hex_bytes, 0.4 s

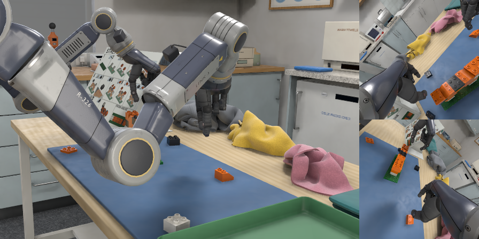R 60 213 895, 0 100 0, -11 0 99, 25, tips 15 19 125, 15 75 126, 7 43 75, -10 40 66, -21 39 59. L -89 187 1130, -1 100 0, -97 -1 -26, 25, tips 15 -19 124, 15 -75 125, 6 -44 74, -10 -40 66, -21 -39 59. Base. Camera 338, 0 22 98, 100 -2 0

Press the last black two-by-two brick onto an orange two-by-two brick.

6B57228457FF8084AFBCA80080080080080080080080080080080080080080080081E52F8F981280F7B5BC6800800800800800800800800800800800800800800800800800800
